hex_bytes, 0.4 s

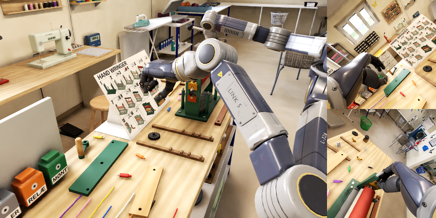R 236 378 1277, 0 100 0, 39 0 92, 0, tips 15 42 124, 24 54 126, 6 51 125, -10 41 59, -22 41 53. L -29 287 643, -33 90 27, 70 43 -58, 24, tips 15 -27 124, 23 -66 125, 6 -67 125, -10 -40 66, -21 -39 60. Base. Camera 600, 0 47 88, 100 0 0

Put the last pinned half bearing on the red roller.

7F97FB73A800800800C1B7F47038168218DE80E8008E88128017E58407FE7F284B7FC800802800800800BDC800800800800800800800800800800800800800800800800800800
